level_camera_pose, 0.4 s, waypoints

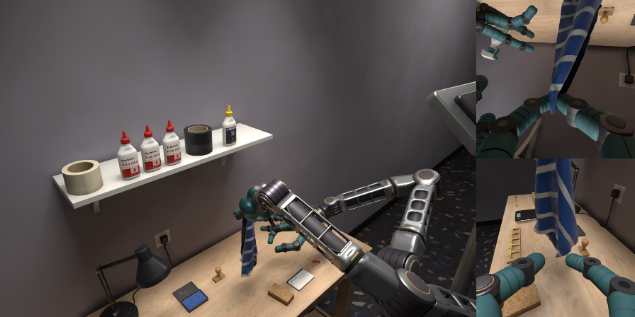R 173 1001 1198, -84 32 -43, -45 1 89, 34, tips 0 -33 232, 37 162 208, 0 29 234, -37 163 207. L 42 750 1121, -20 65 74, -85 26 -46, 0, tips 0 16 233, 37 -125 232, 0 -10 236, -37 -124 232. Camera 2103, 0 42 91, 100 1 0
R543750550416532457455501589034t500500500i500500500m500500500r500500500 L511688530480565574415526454000t500500500i500500500m500500500r500500500

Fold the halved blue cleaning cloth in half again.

R529750545423533446443501582029t500504499i500499501m500495499r500499501 Lt500491496m500515493r500499500
